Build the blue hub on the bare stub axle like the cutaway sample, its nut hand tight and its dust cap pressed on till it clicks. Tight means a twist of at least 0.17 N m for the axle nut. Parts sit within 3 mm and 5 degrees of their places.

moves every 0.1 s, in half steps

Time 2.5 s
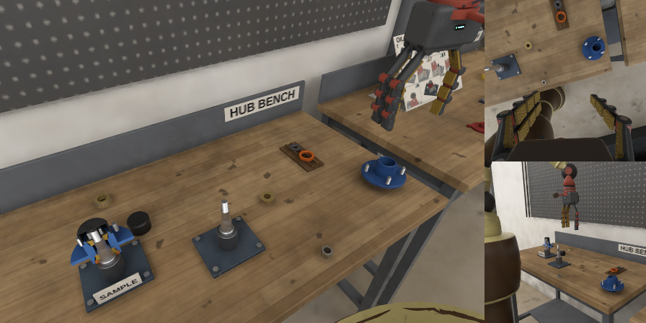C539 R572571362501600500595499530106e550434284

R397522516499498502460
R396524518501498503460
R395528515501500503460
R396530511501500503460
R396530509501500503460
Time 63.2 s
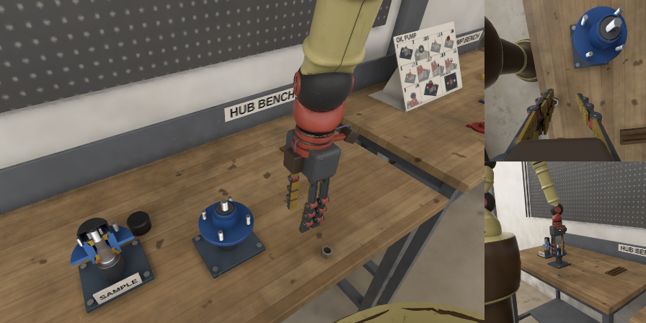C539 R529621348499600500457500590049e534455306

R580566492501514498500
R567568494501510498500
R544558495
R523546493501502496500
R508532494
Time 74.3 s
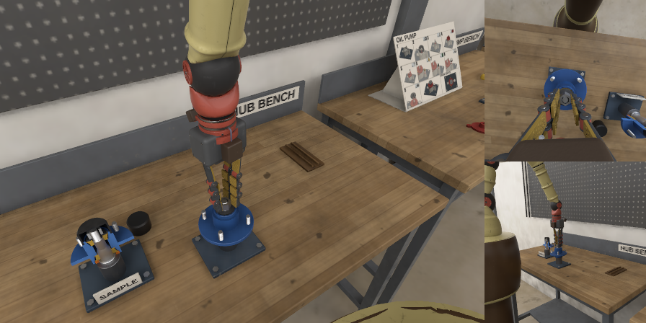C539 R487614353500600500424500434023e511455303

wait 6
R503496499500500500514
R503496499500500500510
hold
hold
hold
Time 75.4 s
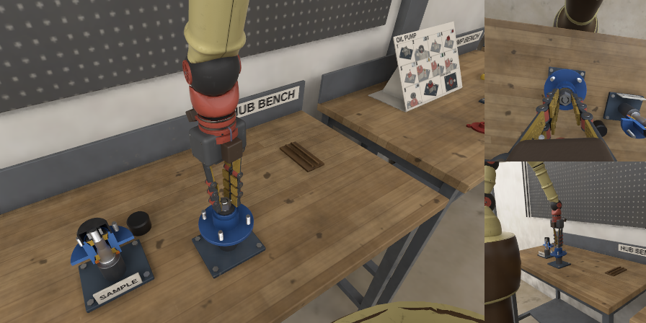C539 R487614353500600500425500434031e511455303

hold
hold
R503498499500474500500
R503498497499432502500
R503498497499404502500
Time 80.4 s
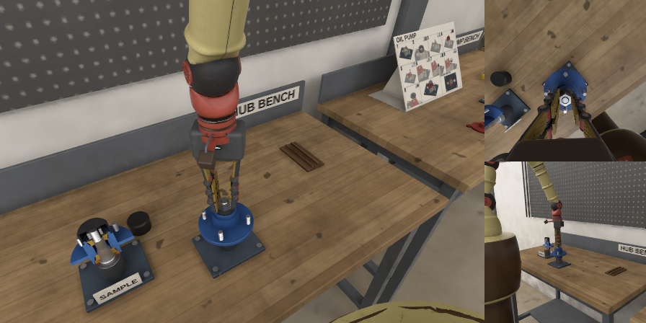C539 R486615354501600500598500478023e511455303

R502496494500616500500
R502496494499616502500
R502498494499616502500
R502498494499616502500
R502498494499618502500
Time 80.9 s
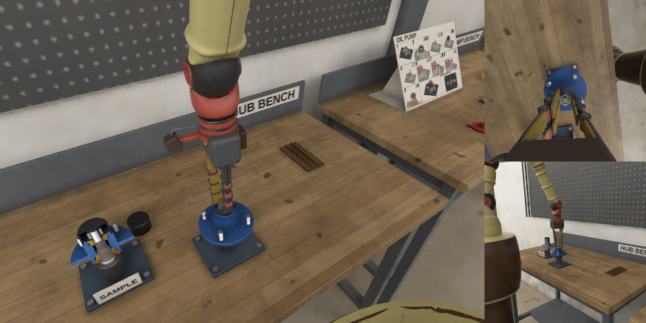C539 R487615354500600500526500403023e511455303

R501498496499618502500
R501498496500616500500
R501498496500616500500
R501498496499598502500
R501498496499554502500
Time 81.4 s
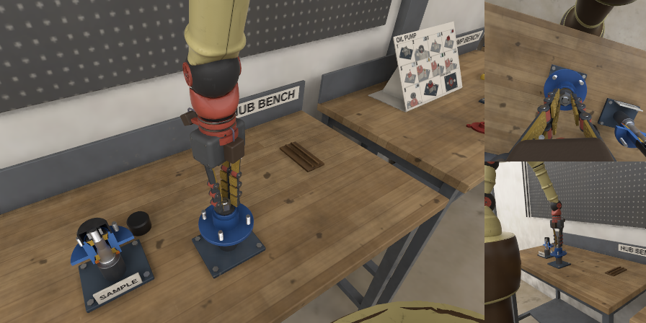C539 R487615353500600500430500429023e511455303

hold
hold
R503496499500500500500
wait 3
R503496499500500500515
R503496499500500500510
hold
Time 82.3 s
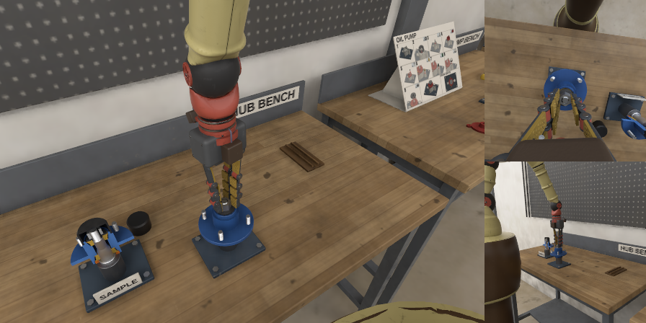C539 R487615353500600500425500434023e511455303

hold
hold
hold
R503498499
R503498499500472500500
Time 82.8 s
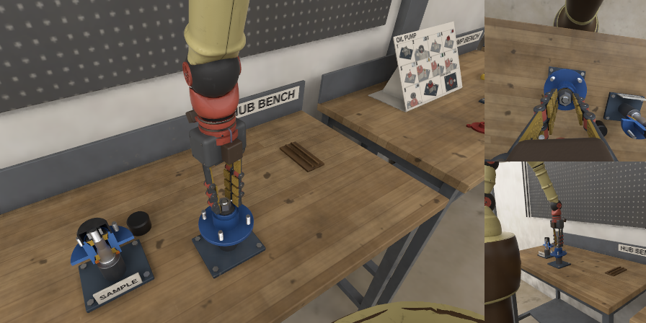C539 R487615353500600500425500434034e511455303

R503498497500430500500
R503496497499402502500
R503496497500390500500
R503496497500386500500
R503496499500384500500
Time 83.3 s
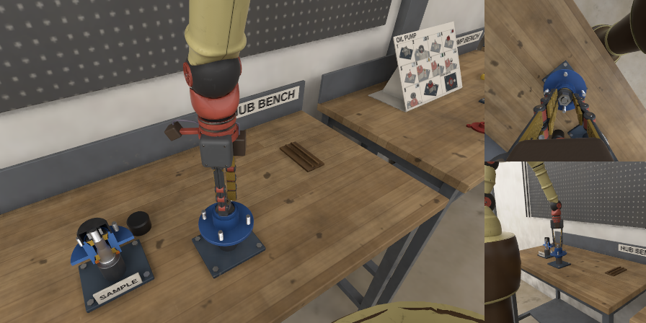C539 R487615353500600500503500400034e511455303

R503496499500384500500
R503498499500386500500
R503498499500386500500
R503496499500386500500
R503496499500384500500
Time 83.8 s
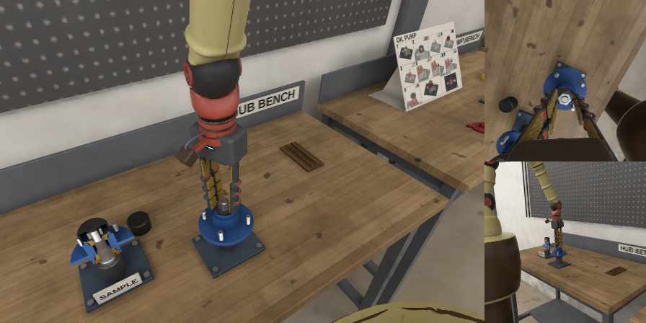C539 R487615353500600500590500456034e511455303

R503496499500384500500
R503498499500386500500
R503498499500386500500
R503498499500384500500
R503496499500384500500
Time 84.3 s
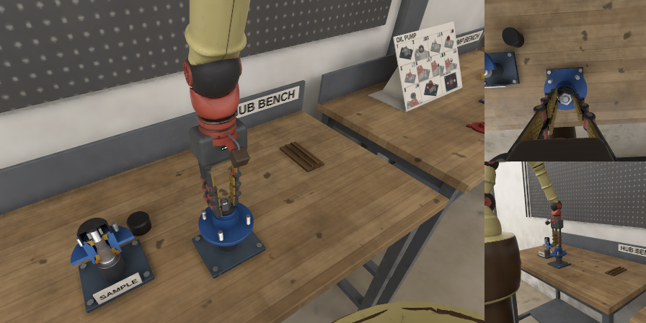C539 R486615353500600500580500560034e511455303

R503496499500386500500
R503496499500386500500
R503496499500384500500
R503496499502384501500
R503496499502386501500
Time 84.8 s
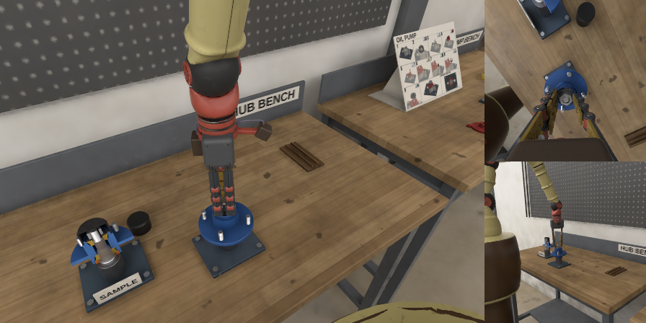C539 R487615352500600500484500599034e511455303

R503496499500386500500
R503496499500386500500
R503498499500384500500
R503500497500406500484
R503498499500452500500
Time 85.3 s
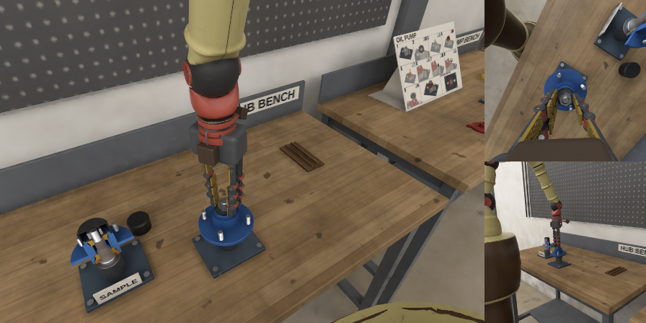C539 R487615352500600500407500537034e511455303

hold
hold
hold
hold
hold
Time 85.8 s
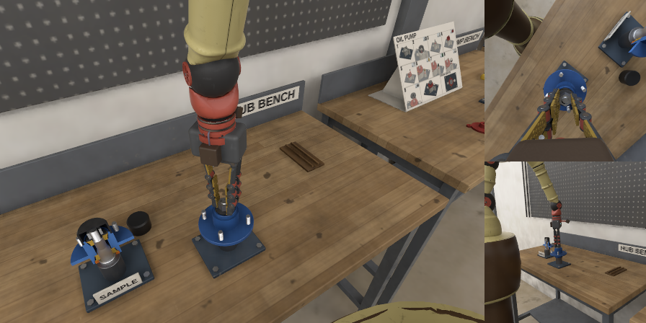C539 R487615352500600500405500532024e511455303

hold
R505498497500522500493
R505498497500568500504
R505498497500602500500
R505498497500614500500
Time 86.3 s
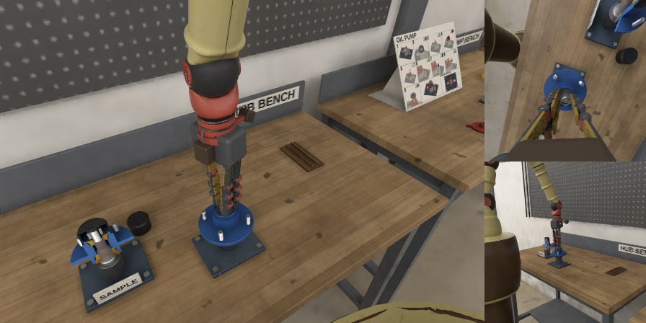C539 R487615352500600500428500569023e511455303

R505500497500616500500
R505500497500616500500
R505498497500616500500
R506498495500618500500
R506498495500618500500
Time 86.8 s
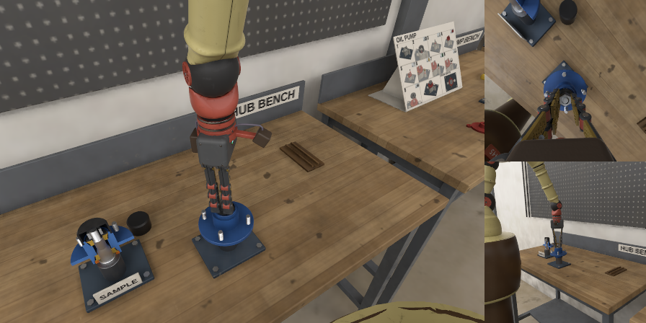C539 R486615353500600500528500596023e511455303

R506498495500616500500
R506498495500616500500
R506498495500616500500
R504498495500616500500
R504498493500616500500
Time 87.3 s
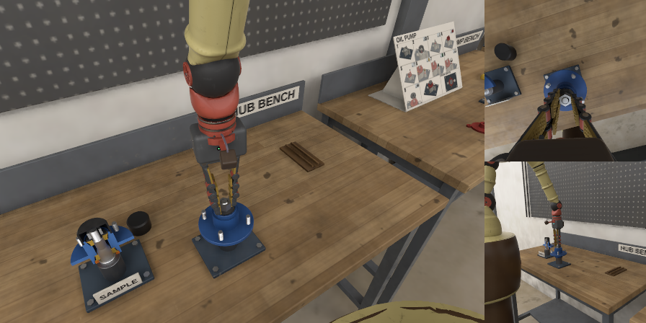C539 R486615353500600501598500519023e511455303

R504498493499616502500
R504498495497616501500
R504498495498616499500
R504498493500618500500
R502498492500618500500
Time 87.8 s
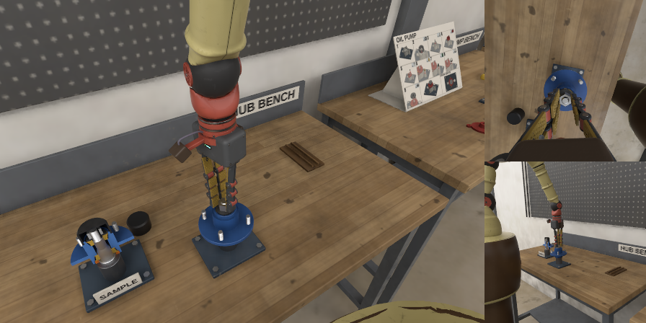C539 R487615354501600501562500422023e511455303

R502498494499616502500
R502498494499616502500
R502498494499616502500
R502498494497616501500
R501498496497616501500
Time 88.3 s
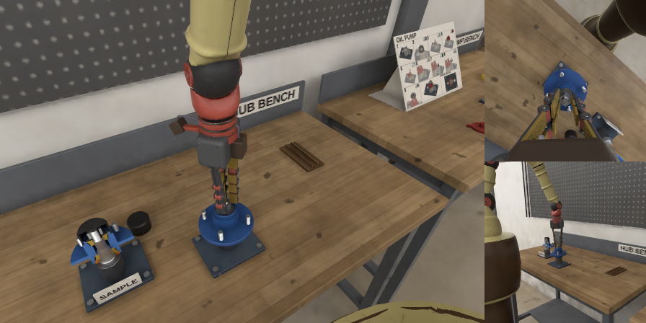C539 R488615353500600500459500409023e511455303

R501498496500594500500
R501498496500548500500
hold
hold
R501496496500502500514
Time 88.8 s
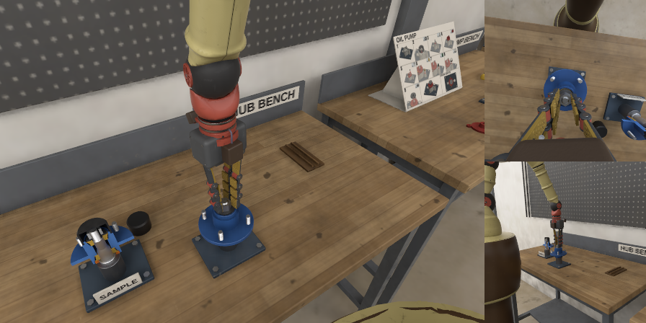C539 R488615353500600500425500434023e511456303

R501496496500502500510
hold
hold
hold
hold
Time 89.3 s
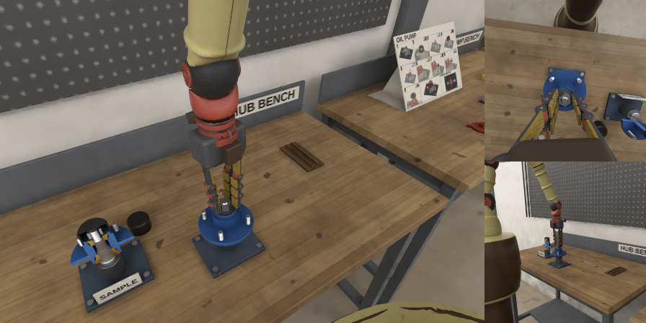C539 R487615353500600500424500434030e511455302

R504498499499494502500
R504498501499456502500
R504498499500412500500
R503498499500390500500
R503498497500384500500
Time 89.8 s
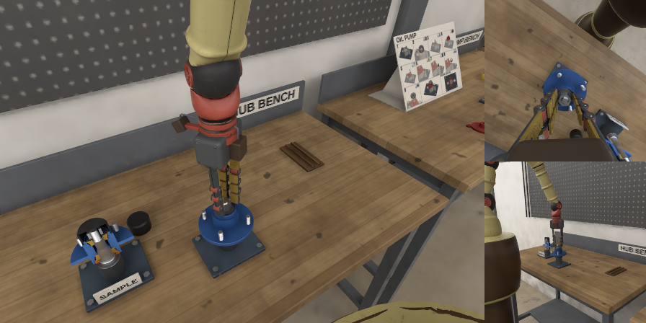C539 R487615353500600500470500405034e511456303

R503496499500384500500
R503496499500384500500
R503496499500386500500
R504496499500386500500
R503496499500384500500
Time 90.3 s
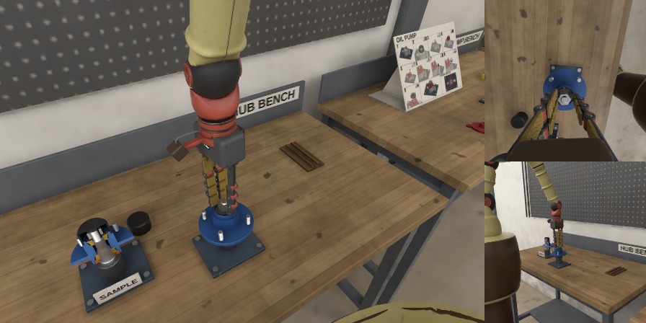C539 R487615353500600500571500430034e511456303

R503498499500384500500
R503498499500386500500
R503498499500386500500
R503496499500384500500
R503496499500384500500
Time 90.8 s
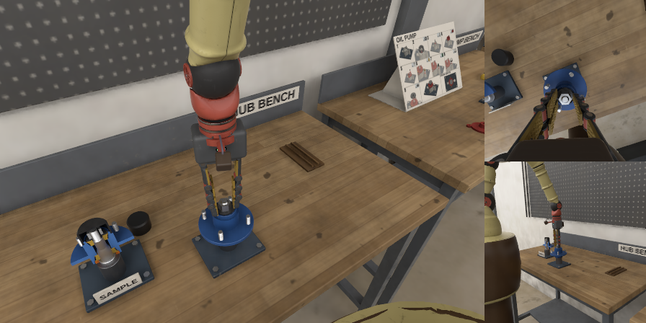C539 R486615353500600500595500531034e511456303

R503496499500386500500
R503496499500386500500
R503496499500386500500
R503496499500384500500
R503498499500384500500
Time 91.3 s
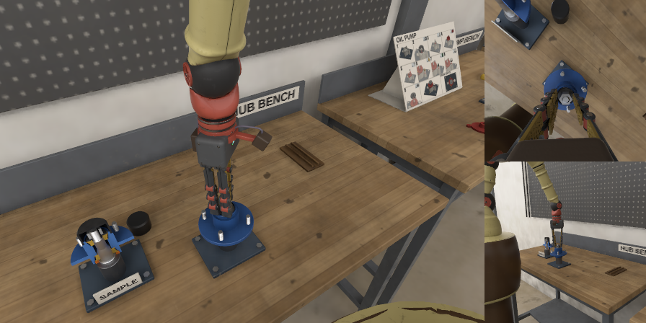C539 R487615352500600500517500599034e511456303

R503498499500386500500
R503498499500386500500
R503496499499384502500
R503496497499384502500
R503496497502390501484
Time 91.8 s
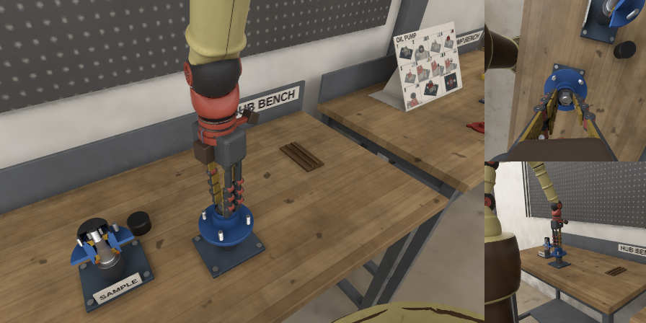C539 R487615352500600500427500568034e511456303

R503496499502430501500
R501496498500474500500
hold
R503498499
hold
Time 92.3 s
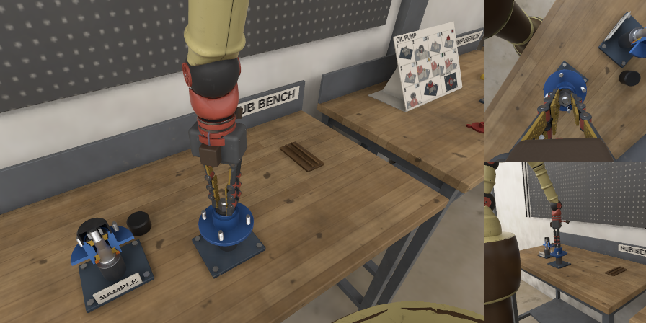C539 R487615352500600500405500532024e511456303

hold
hold
R504498499500506500494
R504498499500544500500
R504496499500588500500
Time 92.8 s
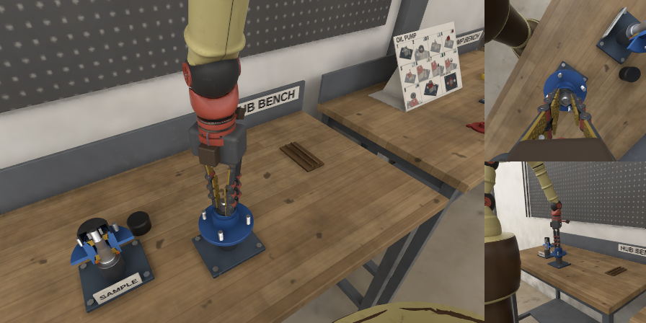C539 R487615352500600500410500545023e511456303

R504496499500610500500
R505496497500616500500
R505498497500618500500
R505498497500618500500
R508498496500616500500
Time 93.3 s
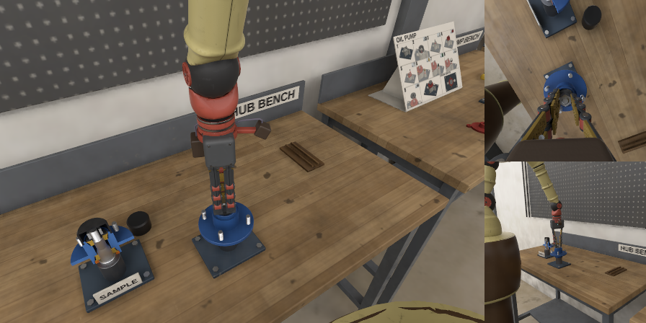C539 R486615353500600500496500600023e511456303

R508498496500616500500
R508498496500616500500
R506498494498616499500
R506498494498616499500
R505498491498616499500
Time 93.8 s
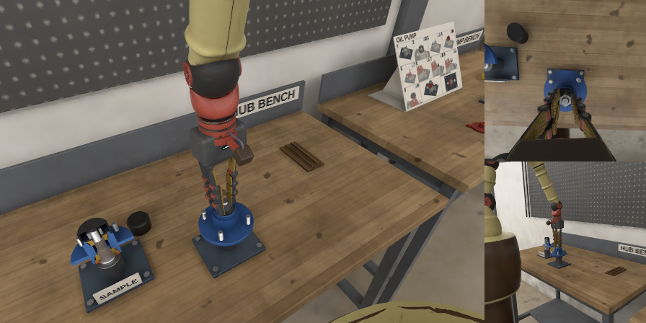C539 R486615353500600501587500550023e511456303

R505498491498616499500
R505498491498618499500
R505498491497618501500
R503496490497616501500
R502496492498616499500
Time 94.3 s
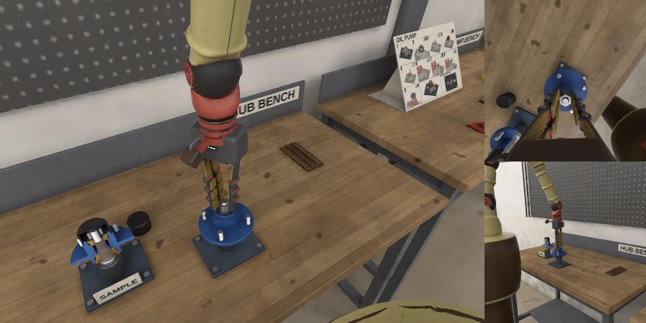C539 R487615354500600501584500446023e511455303

R502498492498616499500
R502498492499616502500
R502498494499616502500
R502498494497616501500
R500498494497616501500
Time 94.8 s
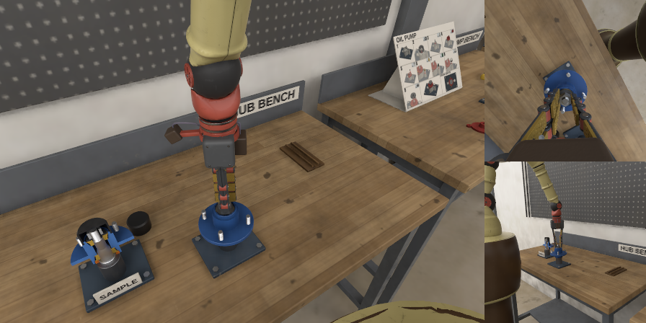C539 R488615354500600500502500400023e511456303

R500498494500618500500
R501498496500612500500
R501498496499572502500
R501498496499528502500
hold
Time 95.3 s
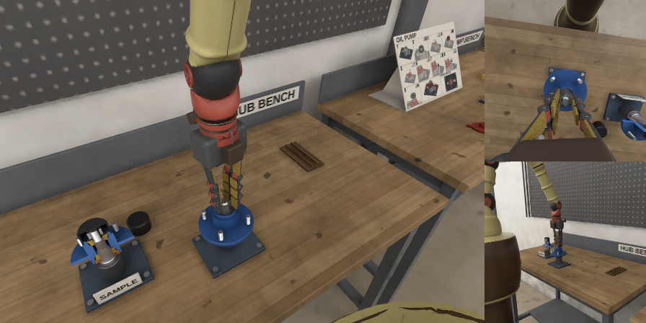C539 R488615353500600500425500434023e511456303

hold
R501498496500500500515
R501498498500500500510
hold
hold
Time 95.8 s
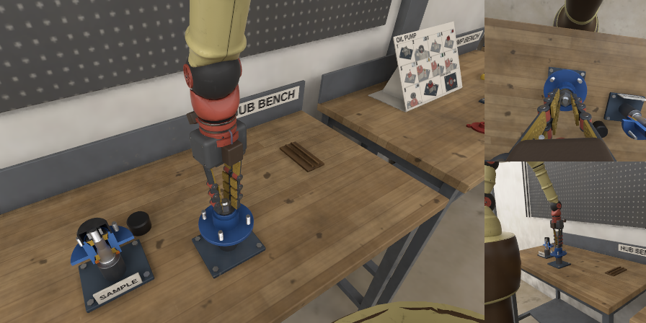C539 R488615353500600500424500435025e511456303

R503498499
hold
R504496499499494502500
R503496497500456500500
R503496497500412500500
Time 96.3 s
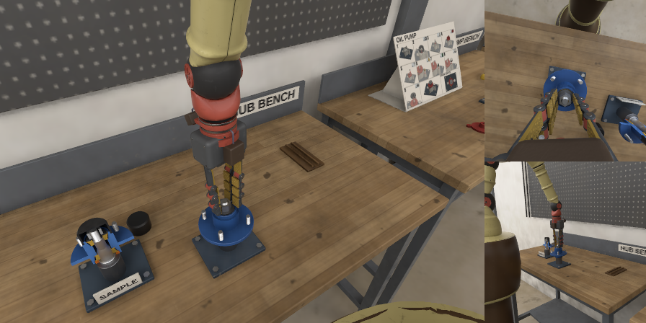C539 R488615353500600500429500430034e511456303

R501496498500390500500
R502496501500384500500
R503498499500384500500
R504498499500386500500
R503496499500386500500
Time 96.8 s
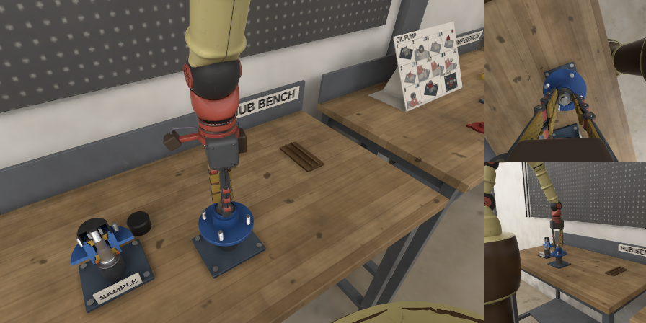C539 R487615353500600500524500403034e511456303

R503496499500384500500
R503496499500384500500
R503498499500386500500
R503498499500386500500
R503496497500384500500
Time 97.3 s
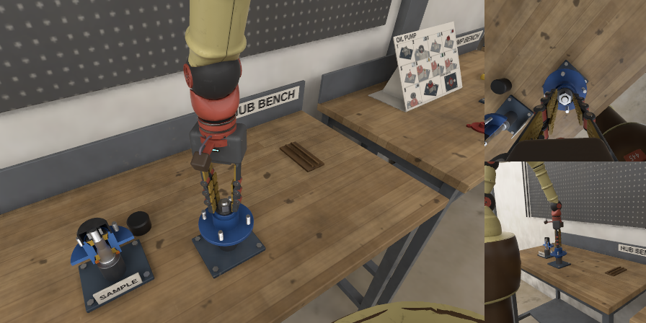C539 R486615353500600500599500487034e511456303

R503496497500384500500
R503496499500386500500
R502498501500386500500
R503498499500384500500
R503498497500384500500
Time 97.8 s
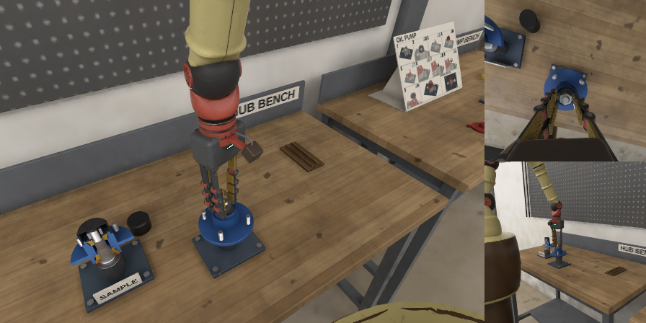C539 R486615352500600500557500582034e511456303

R503496497500386500500
R503496499500386500500
R503496499500384500500
R503498499500384500500
R503498499502386501500
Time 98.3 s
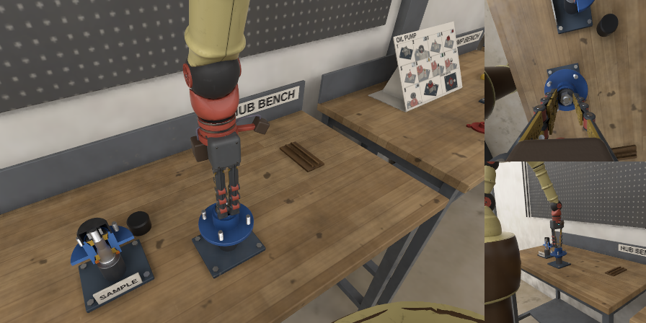C539 R487615352500600500453500588034e511456303

R503496499501386503500
R503496499500390500477
R503496499500428500500
R501496498500474500500
hold
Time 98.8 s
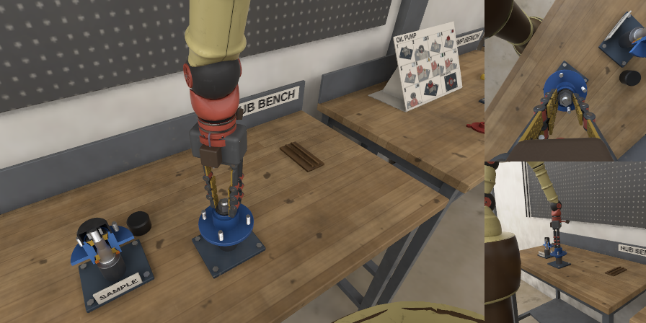C539 R487615352500600500405500532033e511456303

hold
hold
hold
hold
R505498497500504500500
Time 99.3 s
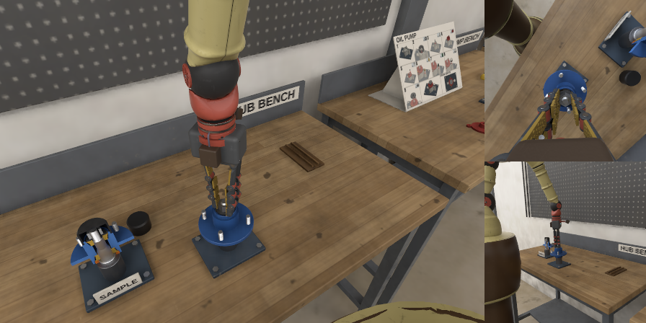C539 R487615352500600500405500532023e511456303

R504498499500540500500
R504498499500582500500
R504498499500604500500
R504498499500608500500
R505498497500608500500
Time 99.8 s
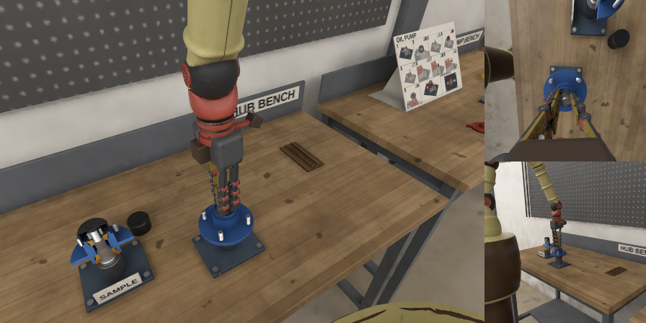C539 R486615352500600500449500586023e511456303

R505498497500608500500
R506498495500608500500
R506498495500610500500
R506498494500610500500
R506498494500608500500
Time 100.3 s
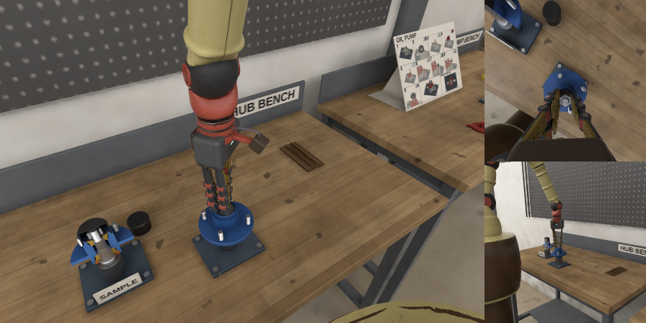C539 R486615353500600501547500588023e511456303

R507498492500608500500
R507498492500608500500
R507498492498608499500
R505498489498608499500
R505498489498608499500
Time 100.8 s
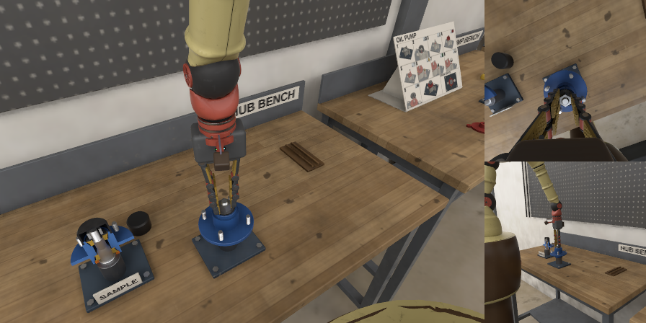C539 R486615354500600501598500518023e511456303

R505498489497606501500
R505498489497592501500
R504498489497574501500
R503496490497566501500
R503496490497564501500
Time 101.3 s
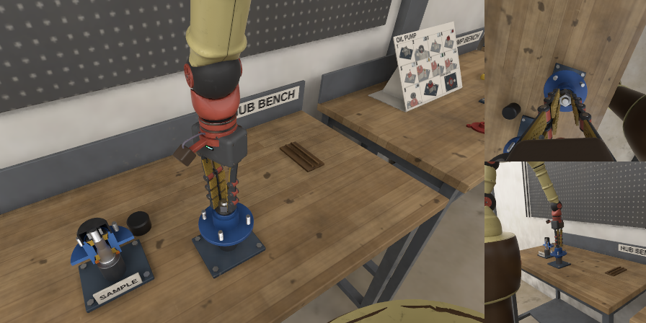C539 R487615354500600501575500434023e511456303

R502496492497564501500
R500496492497564501500
R500496492497564501500
R500498494499560502500
R498498493500540500500
